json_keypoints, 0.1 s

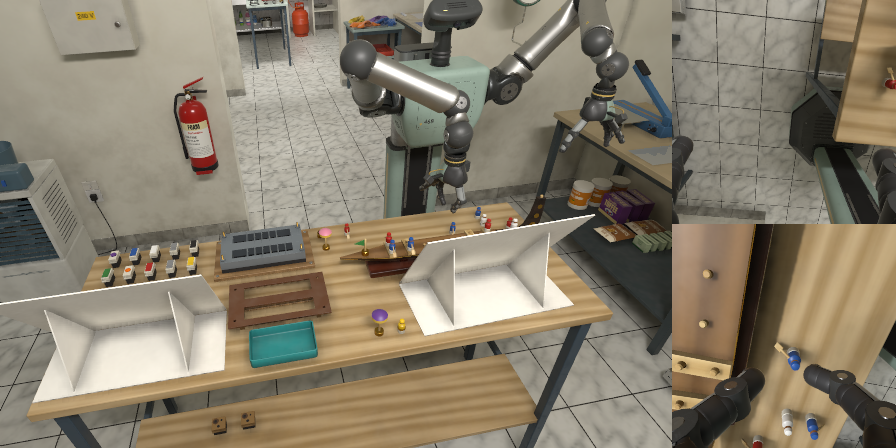R 445 -101 139, -4 3 -100, -96 -29 3, 28, tips 0 -23 145, 23 102 129, 0 22 147, -23 102 130. L 418 343 266, 0 0 -100, 0 -100 0, 126, tips 0 76 145, 23 -102 129, 0 -74 147, -23 -102 129. Base. Camera 1442 -633 850, -80 15 -58, 20 98 -3
{"right": {"points": [449.8, -104.7, 258.5, 467.3, -94.6, 137.9, 421.7, -108.4, 139.5], "thumb": [0.0, -23.3, 145.0], "index": [23.0, 102.5, 129.3], "middle": [0.0, 22.1, 147.1], "ring": [-23.0, 101.8, 129.6]}, "left": {"points": [417.8, 343.3, 385.9, 417.6, 270.1, 266.0, 417.6, 416.2, 265.9], "thumb": [0.0, 75.5, 145.0], "index": [23.0, -102.4, 129.2], "middle": [0.0, -74.1, 146.5], "ring": [-23.0, -102.4, 129.2]}, "base": [0.0, 0.0, 0.000]}

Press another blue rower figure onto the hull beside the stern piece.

{"right": {"points": [442.7, -94.5, 255.4, 459.3, -82.3, 134.8, 416.4, -103.2, 136.2], "thumb": [0.0, -22.6, 144.9], "index": [23.0, 101.6, 129.6], "middle": [0.0, 22.2, 147.0], "ring": [-23.0, 102.1, 129.3]}, "left": {"points": [417.9, 343.5, 385.8, 417.7, 270.4, 265.8, 417.6, 416.5, 265.7], "thumb": [0.0, 75.7, 144.9], "index": [23.0, -103.1, 128.7], "ring": [-23.0, -103.1, 128.7]}, "base": [0.0, -0.1, 0.000]}
